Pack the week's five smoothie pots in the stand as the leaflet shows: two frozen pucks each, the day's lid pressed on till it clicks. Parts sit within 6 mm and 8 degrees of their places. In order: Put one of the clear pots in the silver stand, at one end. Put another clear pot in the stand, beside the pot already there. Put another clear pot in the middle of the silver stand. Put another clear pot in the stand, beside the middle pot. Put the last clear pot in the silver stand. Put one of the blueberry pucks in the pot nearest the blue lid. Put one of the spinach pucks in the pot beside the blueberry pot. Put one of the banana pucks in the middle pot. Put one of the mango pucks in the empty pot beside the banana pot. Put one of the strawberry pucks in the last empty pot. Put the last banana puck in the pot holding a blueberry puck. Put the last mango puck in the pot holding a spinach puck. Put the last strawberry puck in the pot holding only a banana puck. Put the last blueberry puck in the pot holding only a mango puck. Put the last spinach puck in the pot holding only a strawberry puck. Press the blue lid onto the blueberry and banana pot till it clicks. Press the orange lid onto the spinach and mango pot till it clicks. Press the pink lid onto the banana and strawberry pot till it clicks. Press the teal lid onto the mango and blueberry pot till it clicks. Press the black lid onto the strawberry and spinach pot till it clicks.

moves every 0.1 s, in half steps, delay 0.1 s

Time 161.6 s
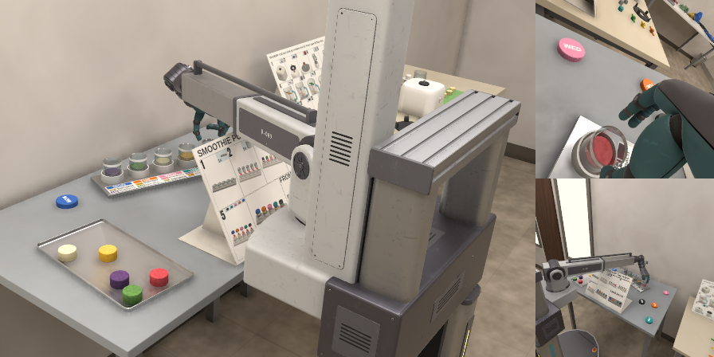C526 R469704743500600500590500544058t515511622i523584623m506584623r491531578l482532570e459653707

R465472432500496500500
R457486414500496500500
R453494409500496500500
R452498408500496500500
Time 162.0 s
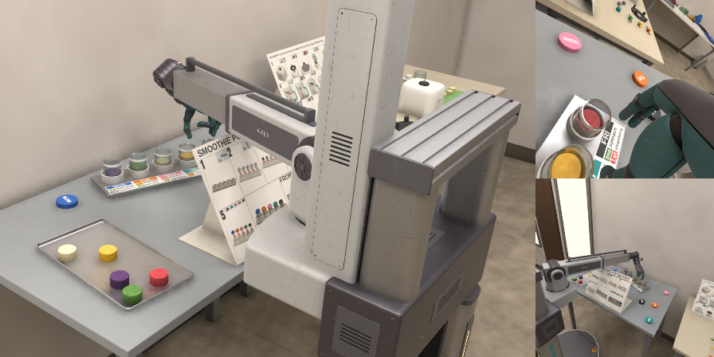C526 R461698728500600500589500546058t515511622i523584623m506584623r491532578l482532570e454647694

R452500411500496500500
R451500412
R451498415497496500500
R453498416497496500500
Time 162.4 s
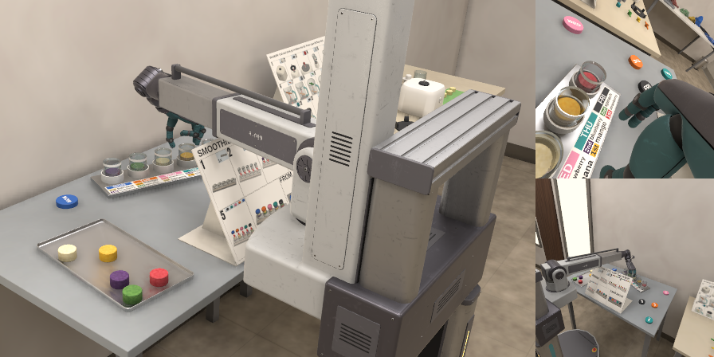C526 R451698708500600501588500548058t515511622i523584623m506584623r491532578l482532570e446647675

R454498415497496500500
R457498412500496500500
R457498412500496500500
R455498413497496500500
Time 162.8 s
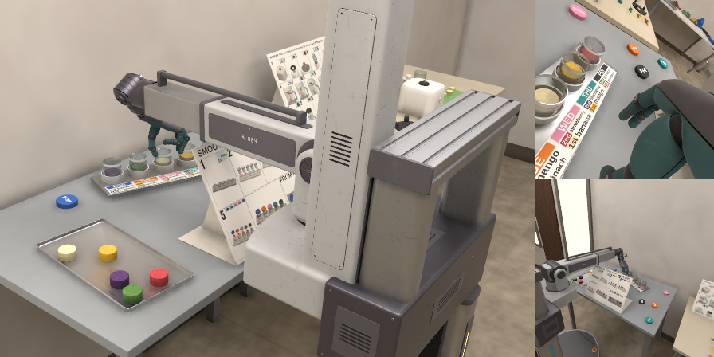C526 R441698689500600501586499551058t515511622i523584623m506584623r491532578l482532570e439646657

R456498416
R454502412497496500500
R455504410
R456502409500496500500
